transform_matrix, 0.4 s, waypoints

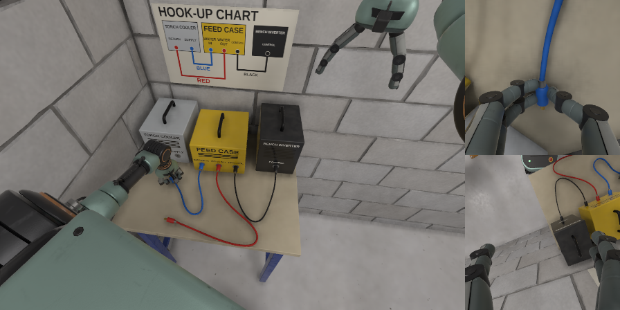R 623 5 1372, 0 0 -100, 0 100 0, 126, tips 0 -75 146, 12 74 147, -12 74 147. L 442 506 838, 13 10 -99, -91 41 -8, 9, tips 0 14 145, 12 -13 146, -12 -13 147. Base. Camera 122 39 1603, 57 31 -76, 47 -88 0
right matrix: -1.000 0.000 -0.005 0.623 0.000 1.000 -0.003 0.005 0.005 -0.003 -1.000 1.372; gripper: 0.126; thumb: 0.000 -0.075 0.146; index: 0.012 0.074 0.147; middle: -0.012 0.074 0.147
left matrix: -0.395 -0.909 0.135 0.442 -0.907 0.409 0.100 0.506 -0.145 -0.083 -0.986 0.838; gripper: 0.009; thumb: 0.000 0.014 0.145; index: 0.012 -0.013 0.146; middle: -0.012 -0.013 0.147
base: 0.000 0.000 0.000

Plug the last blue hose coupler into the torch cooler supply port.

right matrix: -1.000 0.000 -0.005 0.624 0.000 1.000 -0.002 0.005 0.005 -0.002 -1.000 1.372
left matrix: -0.406 -0.904 0.134 0.441 -0.902 0.420 0.097 0.509 -0.143 -0.082 -0.986 0.868; gripper: 0.000; thumb: 0.000 -0.007 0.135; index: 0.012 0.003 0.139; middle: -0.012 0.006 0.139
